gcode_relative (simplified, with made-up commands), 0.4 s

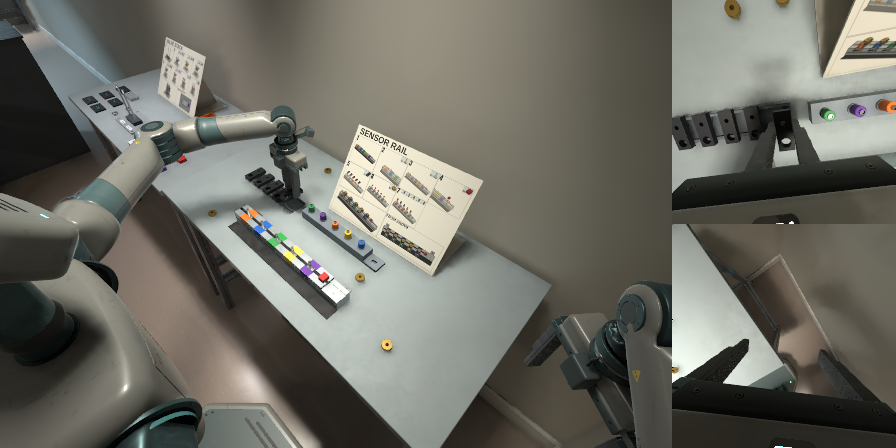R 525 -498 244, 0 0 -100, -65 -76 0, 128. L 685 353 71, 0 0 -100, 0 -100 0, 29. Base. Camera 174 -387 814, 48 51 -71, 71 -70 -1

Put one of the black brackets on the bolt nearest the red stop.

T1 G91 G1 X0.0 Y-0.3 Z-0.1
T2 G91 G1 X-58.5 Y-89.2 Z16.2 A0.0 B0.0 C0.0 S19.0
